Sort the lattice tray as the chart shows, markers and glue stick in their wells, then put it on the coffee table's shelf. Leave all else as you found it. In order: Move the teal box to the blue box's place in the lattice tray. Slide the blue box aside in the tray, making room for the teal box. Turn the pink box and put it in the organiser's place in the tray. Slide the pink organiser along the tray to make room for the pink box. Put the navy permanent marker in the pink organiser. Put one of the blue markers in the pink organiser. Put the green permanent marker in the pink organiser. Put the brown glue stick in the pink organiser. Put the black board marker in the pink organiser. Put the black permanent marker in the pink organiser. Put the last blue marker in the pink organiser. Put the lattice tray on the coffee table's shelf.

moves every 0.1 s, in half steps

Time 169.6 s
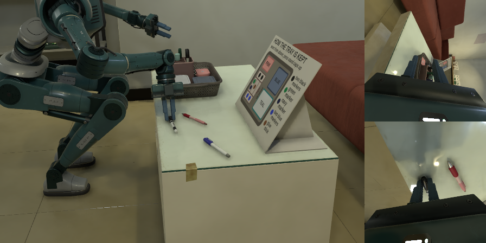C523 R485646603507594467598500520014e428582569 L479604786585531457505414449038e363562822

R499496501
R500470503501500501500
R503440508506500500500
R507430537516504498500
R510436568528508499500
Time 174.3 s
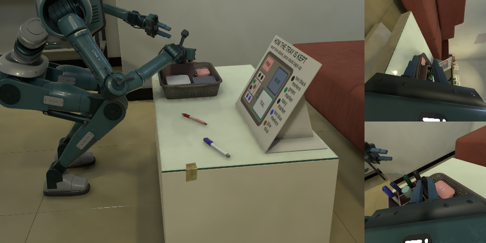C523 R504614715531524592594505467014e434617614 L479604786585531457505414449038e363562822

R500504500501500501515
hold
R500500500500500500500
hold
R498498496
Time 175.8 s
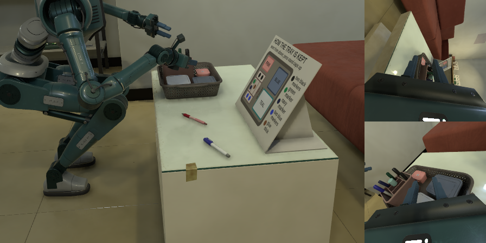C523 R507613679559535573572519433036e417617595 L479604786585531457505414449038e363562822

R514512416499534516500
R514514416498534514500
R514514416496534516500
R512514415498534517500
R512514415498534517500
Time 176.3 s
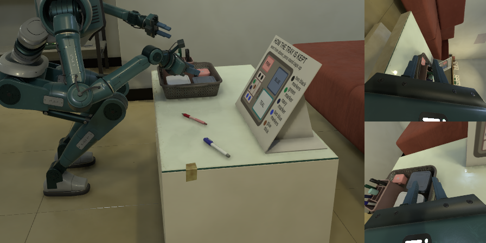C523 R510617656573545551544527414036e408618593 L479604786585531457505414449038e363562822

R512514415496534516500
R512514415496534516500
R509514415496534516500
R509514415498534517500
R509514415498534517500
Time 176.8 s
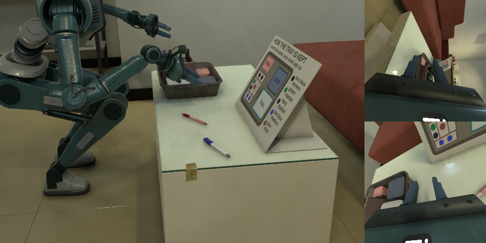C523 R512620635577556529514528405036e406619593 L479604786585531457505414449038e363562822

R509512415496534516500
R508512414496534516500
R508514414496534516500
R506512415496534516500
R506512415496534516500
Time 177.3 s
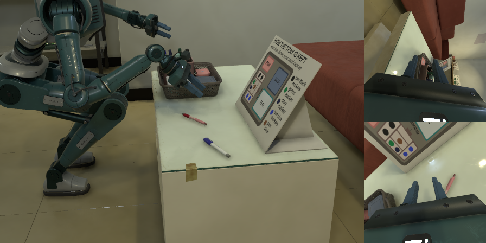C523 R515624609572569500476525406036e408617592 L479604786585531457505414449038e363562822

R506512415498534517500
R505512416499534516500e524482484
R505514416498534514500e522468466
R505514416496534516500e524456454
R504512418498534517500e527450451
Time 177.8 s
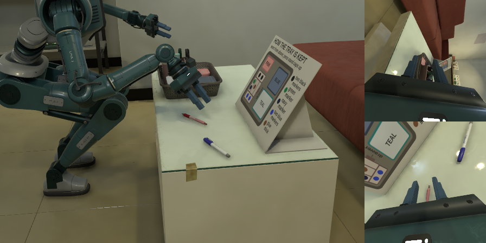C523 R516627588560578480448519417036e415611585 L479604786585531457505414449038e363562822

R501510418498532517500e527448457
R501512418496532516500e529450464
R504512418496534516500e533450471
R504512421498532517500e536452476
R502518425498530514500e535456484
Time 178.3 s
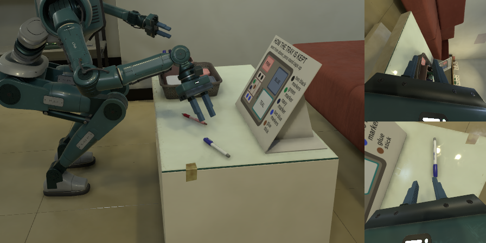C523 R516630564536585461421506440036e423597576 L479604786585531457505414449038e363562822

R501526435497526511500e531466491
R500536462499516507500e518478495
R500540486500506503500e510488496
R500530497
hold
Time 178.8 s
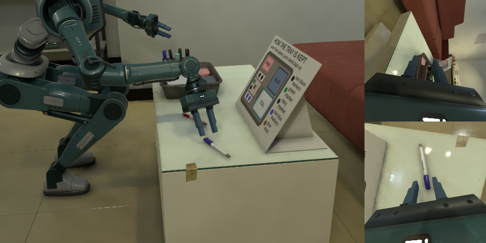C523 R516638554525587457413500451036e428592574 L479604786585531457505414449038e363562822

hold
hold
hold
R497514503499504501500
R494530503499506501500
R494536503
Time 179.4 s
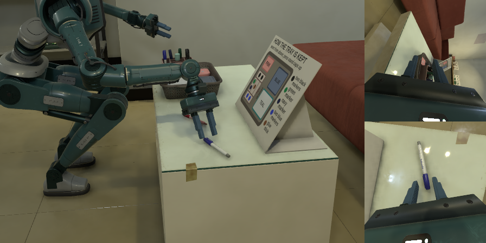C523 R516642555524586456412500453036e428593575 L479604786585531457505414449038e363562822

R497530500e500502500
R501516501e501496499
R500504500
hold
hold
R500506500501500501473
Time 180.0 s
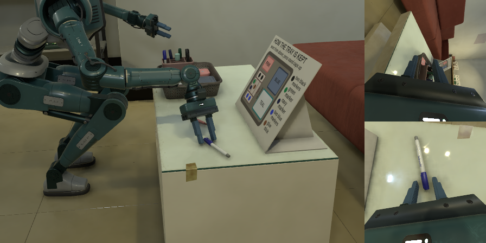C523 R515645555524586455412500453035e428593575 L479604786585531457505414449038e363562822

hold
hold
hold
hold
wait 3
R497500497
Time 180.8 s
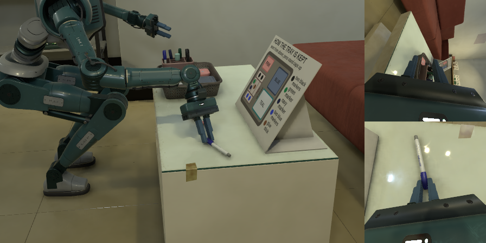C523 R516645555524586456412500453014e428593575 L479604786585531457505414449038e363562822

R497476500
R497448509501502501500
R492436540511502503500
R482442571523502508500
R477448591529504511500
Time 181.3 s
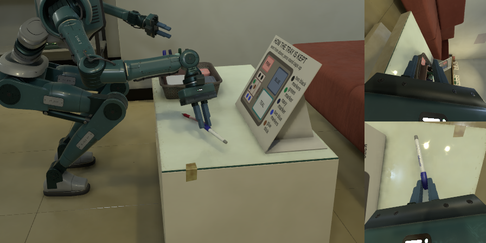C523 R514634563521591463411502454014e428590573 L479604786585531457505414449038e363562822

R477452597529504511500
R477456600529504511500e519498509
R476456601530504512500e520488505
R474456602530504512500e521478501
R476454601530504512500e521470495
